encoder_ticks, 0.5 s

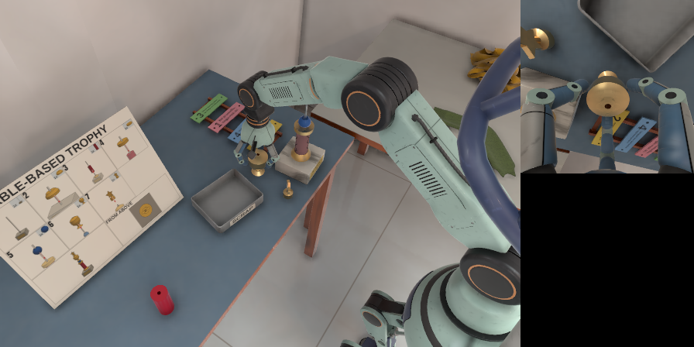R joints 8 43 74 1 54 -5, 581 -85 63, 0 0 -100, 100 -7 0, 60, tips 0 -37 146, 34 19 146, -34 19 146. Torso joints 230. Base. Camera 131 526 976, 36 -49 -79, -81 -59 0
2138,2539,2886,2065,2659,1992,60,0,-37,146,34,19,146,-34,19,146,230,0,0,2048

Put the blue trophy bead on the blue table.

2138,2531,2886,2065,2667,1992,80,0,-48,146,42,24,146,-42,24,146,230,0,0,2048
